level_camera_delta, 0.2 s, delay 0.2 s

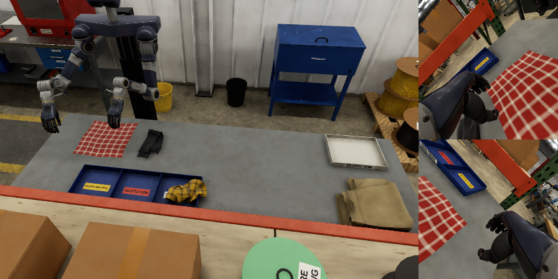R -890 1041 1180, 2 100 -8, 18 -8 -98, 54, tips 15 13 124, 21 82 126, 4 82 125, -12 83 122, -27 85 109. L -567 1051 1223, -3 100 -9, 26 10 96, 54, tips 15 -13 124, 21 -82 125, 4 -82 125, -12 -83 121, -27 -84 110. Base. Camera 1183, -1 70 71, 100 2 0

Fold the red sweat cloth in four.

R539537481506524501498t500500500i500498500m500499500r500498500l500498500 L508529447507488499497t500499500i500502501m500501500r500502500l500501500 B500500500
